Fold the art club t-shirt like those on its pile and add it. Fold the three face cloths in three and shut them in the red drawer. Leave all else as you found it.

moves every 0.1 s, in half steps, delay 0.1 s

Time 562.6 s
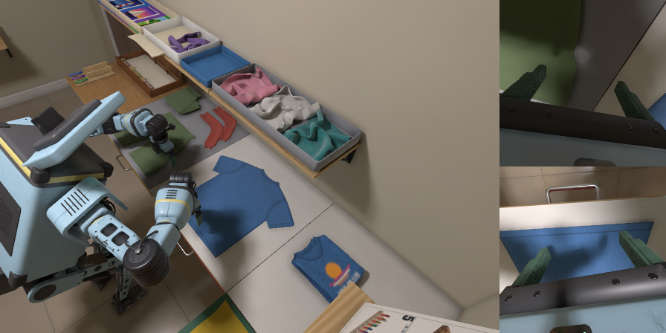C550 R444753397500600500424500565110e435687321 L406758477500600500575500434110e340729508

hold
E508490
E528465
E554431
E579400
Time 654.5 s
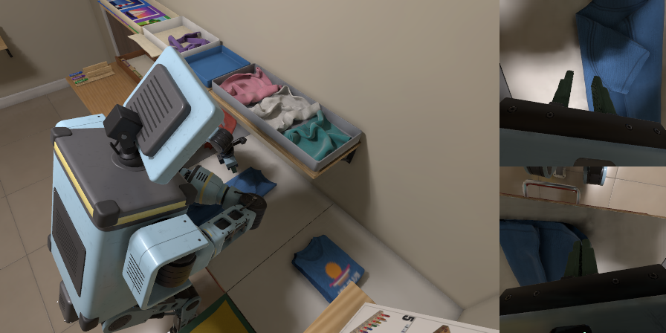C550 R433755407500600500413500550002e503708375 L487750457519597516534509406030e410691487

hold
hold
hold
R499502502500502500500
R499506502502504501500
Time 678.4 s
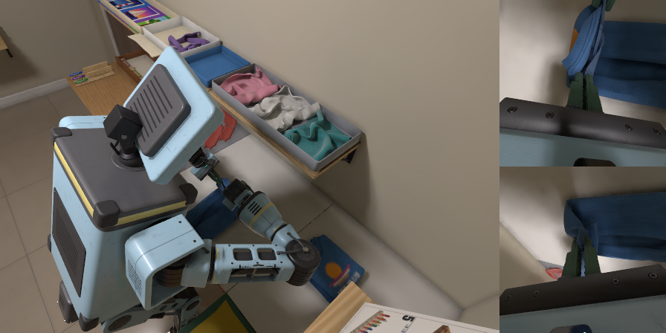C550 R493746413503587549435539435007e536692323 L473745434554583491434536434003e387699492

R500500500
hold
hold
hold
B495499500
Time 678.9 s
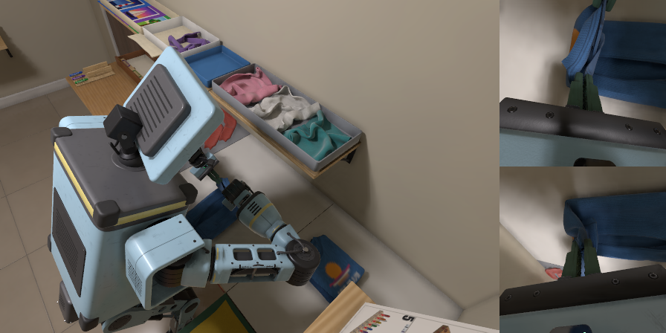C550 R492746413502587549435538435007e536692323 L473745434554584491434535434003e387699492

B482498500
B466497501
R494496495501500498500 B456496501
B455495500
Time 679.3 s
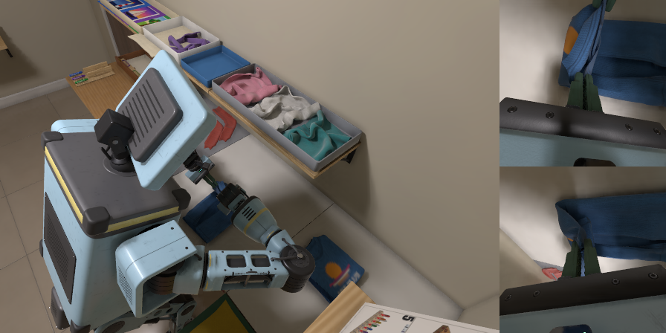C550 R486746407502587549435538434007e531692319 L466745427554584491434535433003e382699487

B465496500
R505502503 B481498500
hold
hold
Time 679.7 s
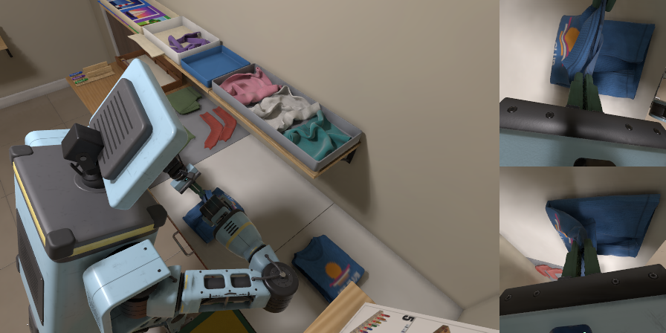C550 R476746396503587549435539435007e520692308 L456745417554583491434536434003e371699476

hold
hold
hold
L500500500
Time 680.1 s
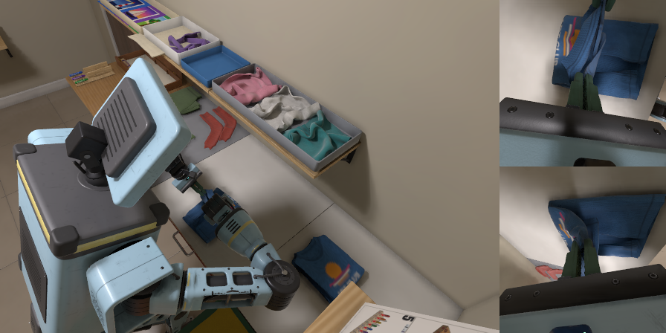C550 R477746397503587549435539435007e521692308 L457745418554584491434535434003e372699476

hold
hold
hold
R497506494504500497500 L496508495502500496500
R490514488505500496500 L489516490505500496500
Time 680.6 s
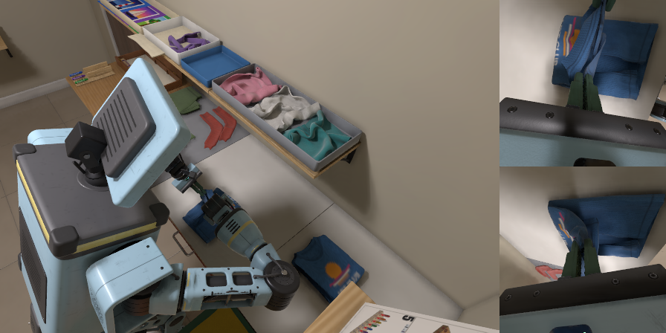C550 R477746397503587549435539435007e521692308 L457745418554584491434535434003e372699476

R489520483507500495500 L485522485505500494500
R489522483508500493500 L483524485507500490500
R489526483509500491500 L482528486507500490500
R490528486509500491500 L483528489509500491500
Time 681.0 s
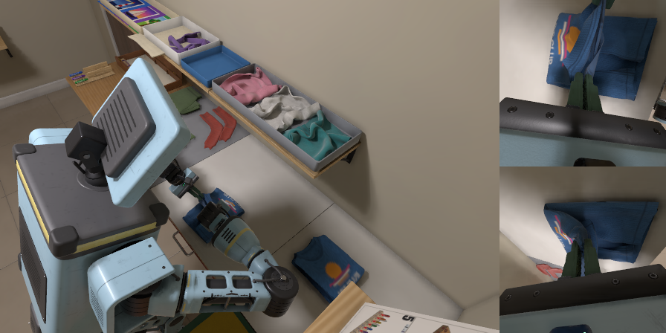C550 R475750394506585553437544437007e520696305 L455749415558581494436541435003e370704475

R490530486511500492500 L488530489510500489500
R492530485513500493500 L490532488508500489500
R491528486513500493500 L492530489507500490500
R491524491510500494500 L494524495506498492500
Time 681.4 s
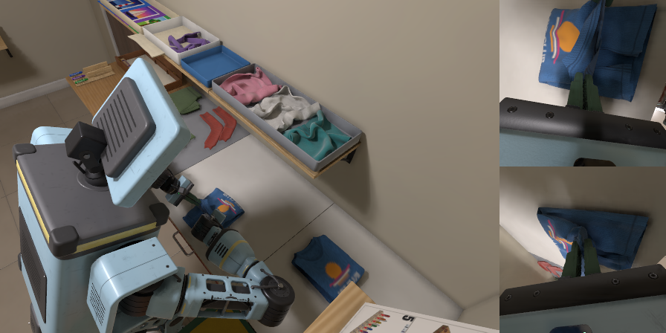C550 R473756391511579560440553440007e517703301 L452756413564577499439550438003e366711472

R496514495 L496514498
hold
R500500500
hold
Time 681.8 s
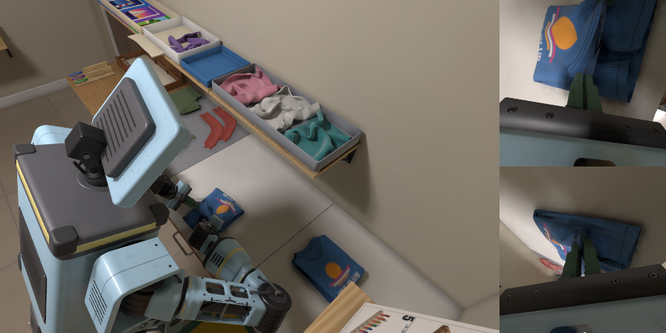C550 R472759390513576563441557443007e516707298 L451759412567574501442554439003e365714470

hold
R500500500500500500505 L500500500500500500514
R497500496495500504500 L497500496498500504509
R493500492493500510516 L493498492494500508523
R489500490489500512500 L489498487488500514500
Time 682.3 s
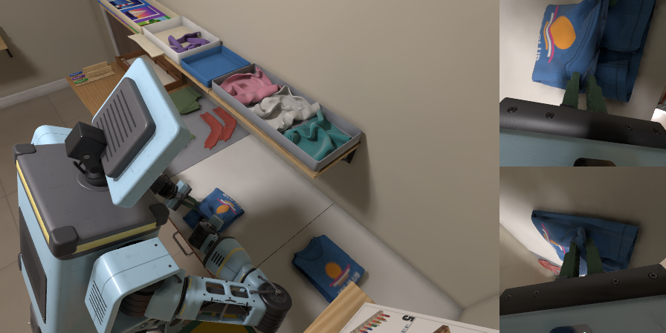C550 R471759389511578562440555442019e516706299 L451759411565576500441552438013e365714470

R487500486487500516518 L485500485486500518524
R485500485485500519500e509478505 L485502485485500519500e513482509
R485500485482500522518 L483502485483500520518
R487500486482500522500 L486500484482500522500
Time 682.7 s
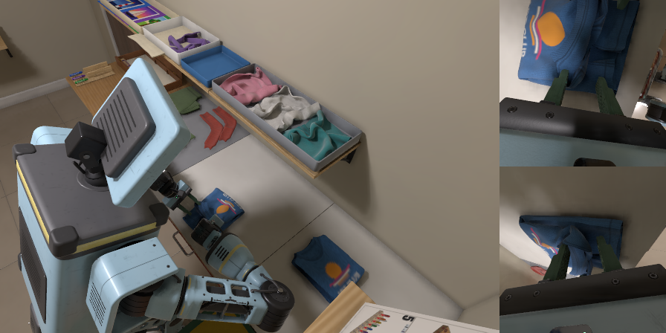C550 R468759386501585553434540437050e517703299 L447759408555583492435537434051e367711472

R487500486483500520512 L488500485482500522512
R489498490483500520500 L490500488483502520500
R492498494485500519500 L492500494486500518500
R496498498492500511500 L496500498492500511500
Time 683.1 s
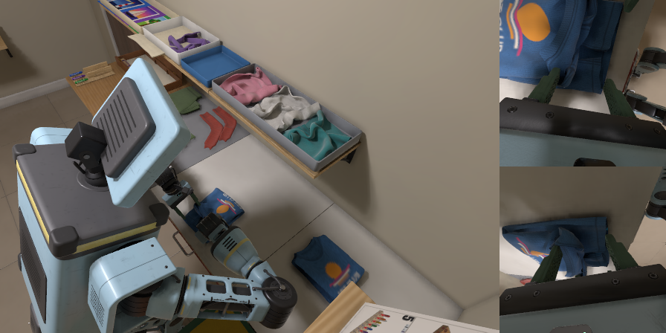C550 R466759384487590542429521433070e519699300 L445759406542589481430517430070e370708473

hold
hold
hold
R502492501496498503500 L502490501497500501500
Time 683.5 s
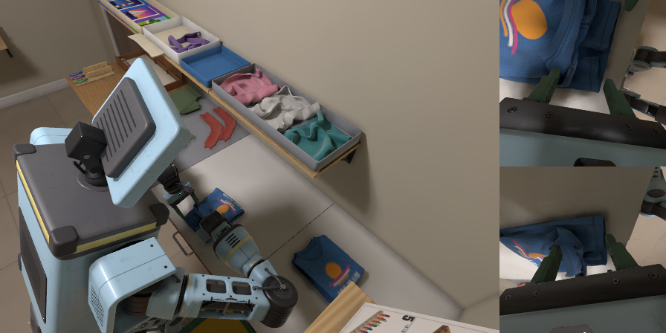C550 R465759384485590540428517433070e519698300 L445759405538590478430513430070e370707473

R503482504494496508493 L504480502495500504492
R507472508491496513500 L508472506493500510500
R509468514489496517483 L512468511490500511489
R514474521490496515500 L519472515491500509500
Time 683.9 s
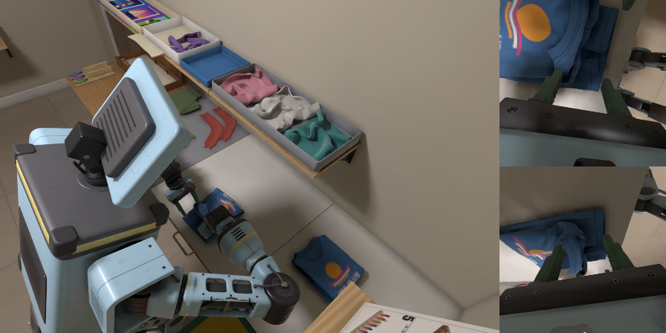C550 R466754385477591534429509430056e520695301 L446755406534590474429507430055e372705474

R520484526492496511483 L524484519492500507484
R527490534 L535490527495500504500
R531496541499500502481e501490528 L544496532499500502481
R533498549 L548498534e522486500
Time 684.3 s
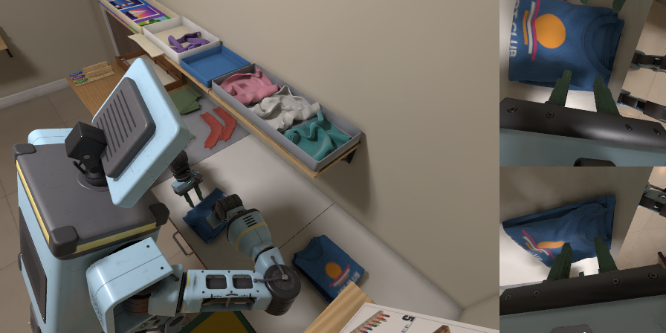C550 R471751391470591529430500428029e521692305 L452751411530591470429501429030e374701475

R532498551500500500489 L548500534500498500488
R531504545 L543502534
R528512537501500498496 L537512528500500500496
R523522530 L531522523
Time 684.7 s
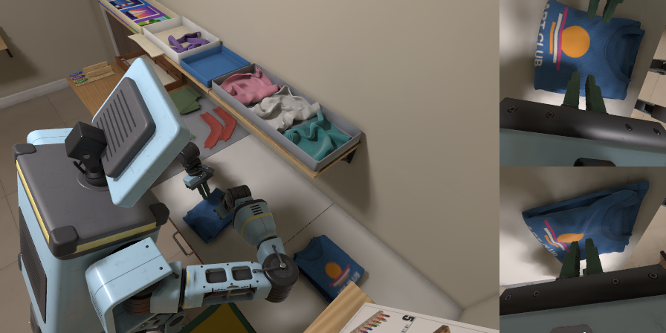C550 R478752401470591529430500428004e520691313 L462752418530591470430500429004e379699475

R519532524 L523532516
R510534512 L511534508
R503530504 L504530502
R497526496 L496524498
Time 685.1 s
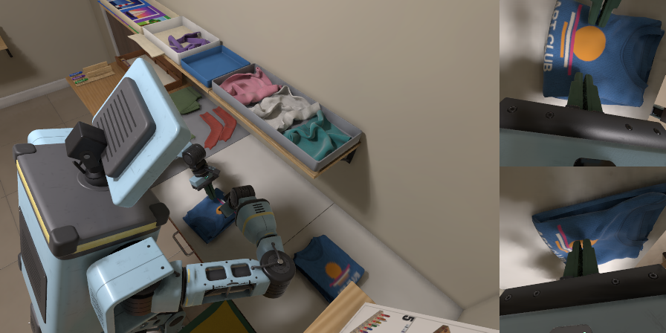C550 R481758405470591530430500428003e519694316 L466758421530591470429500429003e381702473

R497518494 L495518497
R497510496 L496510498
hold
hold
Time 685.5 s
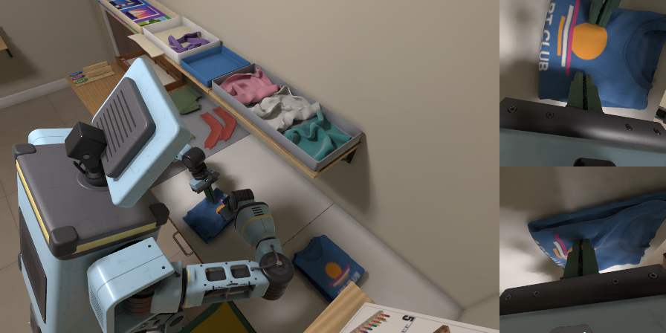C550 R480761405470591530430501428003e518696316 L465761421530591470430501429003e381704472

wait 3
R500496500 L500496500
R502492501499500502506 L500492500
R503486504 L499488502
R502484505500500500508 L496486503
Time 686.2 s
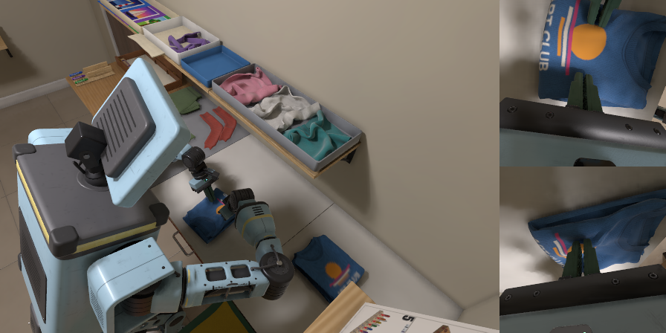C550 R481760405470591529430500429009e518696316 L465760421530591470430501429003e381704472

R501480507 L495484504
R501478507500500500504 L493482505500500500506
R503480508 L491480509
R502486510500500500504 L490482511
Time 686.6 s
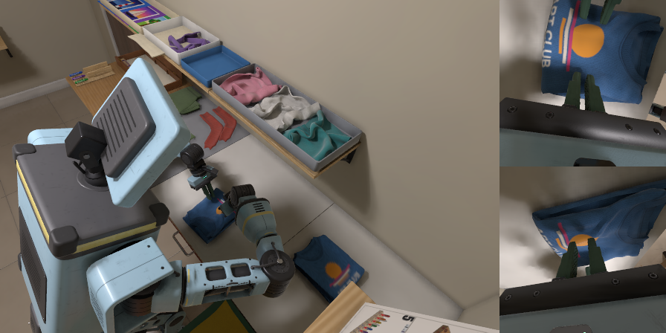C550 R481756406470591530430500429018e519694317 L464757422530591471430501429008e379702473

R502490510 L487484511499498502500
R503494511499502502503 L485484512500494504508
R503498511e500494509 L485484515501490507500
R502500510502500501504 L482484518502486510505e494480508
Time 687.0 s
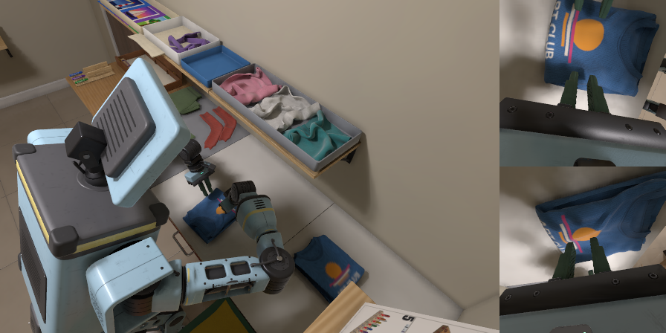C550 R481754409470591530429499429025e518694318 L461753424529591471432499427016e377700475

R501500512 L478484520502486510500
R500500513502500501504 L475486521502486510505
R501500516 L472488524502486510500
R501500516500500500503 L468488526502484510505
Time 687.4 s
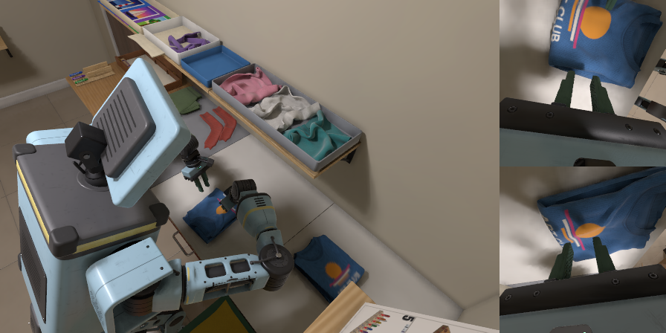C550 R481754411469590531430500429033e518693320 L456750429526594476440495420026e374696477

R501498516 L465486529502484510500
R501498516502500501504 L462486530502486510504
R501498516 L458486532502486510500
R500500518502500501503 L457488531503486511505
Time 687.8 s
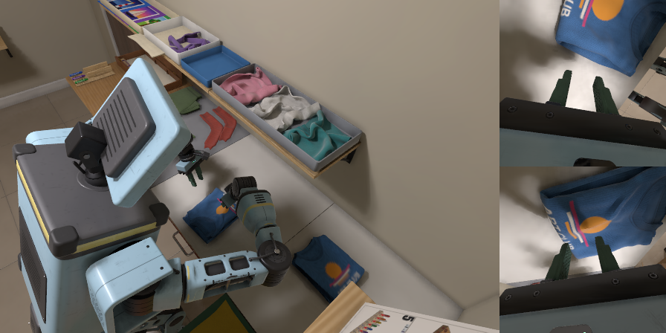C550 R482754415469590531430500429040e517694324 L447746436521596480452492413035e365692479

R497500519 L456488533503486511500
R497500519 L455488535502486510505
R499500520 L453490539502486510500e455478504
R498500521500500500507 L452492540502484510505e453478503
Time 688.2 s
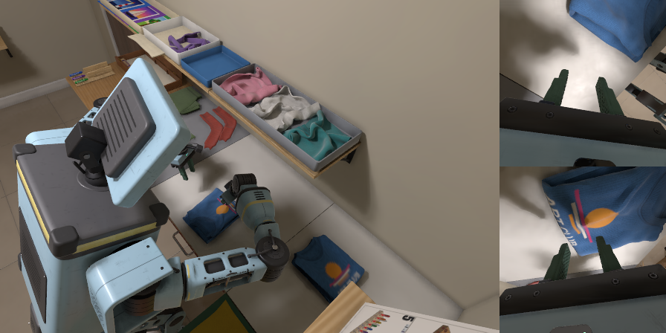C550 R481754419468589531430500429043e516694327 L438744443516597483461491409045e359690480

R499500520 L456494538503486508500e454482501
R499500515502500501500 L458496532501490507500
R500498513 L466494527502492505500
R500502509 L475496521502494505500
